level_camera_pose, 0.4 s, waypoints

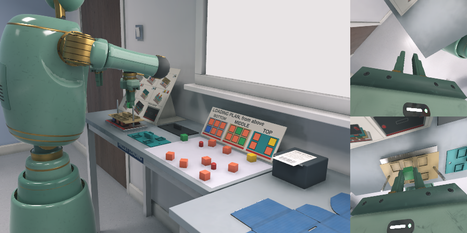R -214 335 1545, 0 100 0, 57 0 -82, 24. L -430 285 1846, 1 100 0, -27 1 -96, 20. Base. Camera 441, 0 25 97, 100 0 0
R446584636500600500557500418024 L393571711501600500473501404020 B500500500

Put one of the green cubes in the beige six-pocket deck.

R447588637500600500558500418016 B500501500
